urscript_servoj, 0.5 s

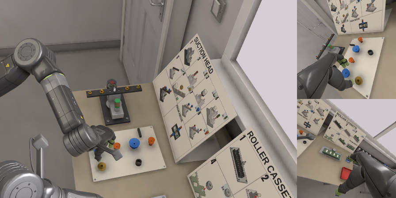R joints 122 30 -56 90 -107 115 -128, 525 -152 292, 0 0 -100, 100 0 0, 96, tips 15 -12 123, 21 106 124, 4 106 125, -13 107 122, -28 104 102. L joints 134 21 -115 94 90 -100 127, 553 156 75, 0 1 -100, -45 -89 0, 47, tips 15 -16 124, 24 -77 125, 6 -78 126, -10 -40 66, -21 -39 59. Torso joints 154. Base. Camera 567 -392 954, 13 66 -74, 99 -7 11
servoj([2.1259, 0.5207, -0.9720, 1.5643, -1.8599, 1.9997, -2.2414]) # right
rq_move(0) # right
set_thumb([0.015, -0.012, 0.123]) # right
set_index([0.021, 0.106, 0.124]) # right
set_middle([0.004, 0.106, 0.125]) # right
set_ring([-0.013, 0.107, 0.122]) # right
set_little([-0.028, 0.104, 0.102]) # right
servoj([2.3366, 0.3721, -2.0081, 1.6401, 1.5632, -1.7459, 2.2089]) # left
rq_move(130) # left
set_thumb([0.015, -0.016, 0.124]) # left
set_index([0.024, -0.077, 0.125]) # left
set_middle([0.006, -0.078, 0.126]) # left
set_ring([-0.010, -0.040, 0.066]) # left
set_little([-0.021, -0.039, 0.059]) # left
set_torso([0.154])
set_base([0.000, 0.000, 0.0000])

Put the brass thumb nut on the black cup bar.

servoj([2.2791, 0.3520, -2.0010, 1.7128, 1.4845, -1.6646, 2.2063]) # left
rq_move(129) # left
set_thumb([0.015, -0.015, 0.124]) # left
set_base([0.000, 0.000, -0.0003])
